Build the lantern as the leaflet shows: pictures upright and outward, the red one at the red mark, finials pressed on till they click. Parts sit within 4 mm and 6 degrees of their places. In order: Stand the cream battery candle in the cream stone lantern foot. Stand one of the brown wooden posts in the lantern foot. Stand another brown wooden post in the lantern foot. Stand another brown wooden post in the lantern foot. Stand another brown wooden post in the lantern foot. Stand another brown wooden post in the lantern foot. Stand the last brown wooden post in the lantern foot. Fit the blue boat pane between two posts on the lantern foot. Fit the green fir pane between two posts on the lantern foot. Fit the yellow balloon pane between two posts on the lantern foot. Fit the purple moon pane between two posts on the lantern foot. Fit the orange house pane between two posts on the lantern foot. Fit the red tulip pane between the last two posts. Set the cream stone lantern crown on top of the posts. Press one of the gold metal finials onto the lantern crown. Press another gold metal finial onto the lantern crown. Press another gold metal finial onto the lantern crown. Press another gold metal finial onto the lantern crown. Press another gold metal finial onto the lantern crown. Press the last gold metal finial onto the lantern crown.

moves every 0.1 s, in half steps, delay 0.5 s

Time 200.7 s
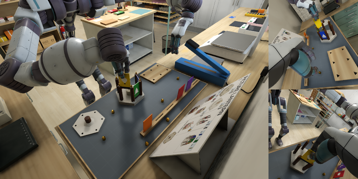C541 R479600393501599511518489598000t521548652i529566654m505565654e373580371 L555601451500600500551500586027t522466653i530419654m506419654e544541580

R500512500
R502512500
R502512500
R502512500
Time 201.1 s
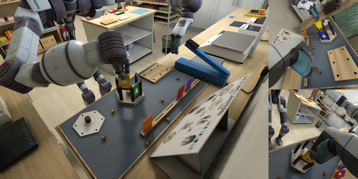C541 R479603393501599511518489598000t521548652i529566654m505565654e373581372 L555601451500600500551500586027t522466653i530419654m506419654e544542580

R500512500
R500514500
R500514500
R500512500
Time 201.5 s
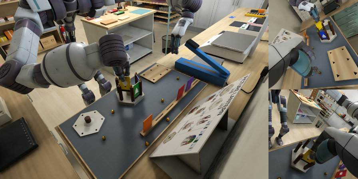C541 R479605393501599511518489598000t521548652i529566654m505565654e373582372 L555601451500600500551500586027t522466653i530419654m506419654e544542580

R500510500
R500512500
R500512500
R500514500
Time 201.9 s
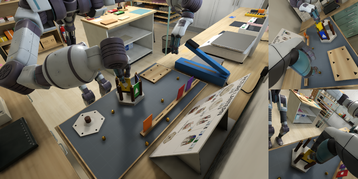C541 R479607393501599511518489598000t521548652i529566654m505565654e372583373 L555601451500600500551500586027t522466653i530419654m506419654e544542580

R500514500
R498514500
R498510500
R500510500
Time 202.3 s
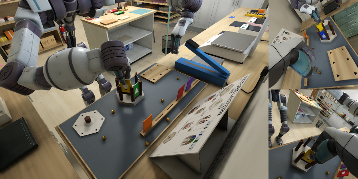C541 R479610393501599511518489598000t521548652i529566654m505565654e372585373 L555601451500600500551500586027t522466653i530419654m506419654e544542580

R500512500
R500512500
R500512498
R500512500
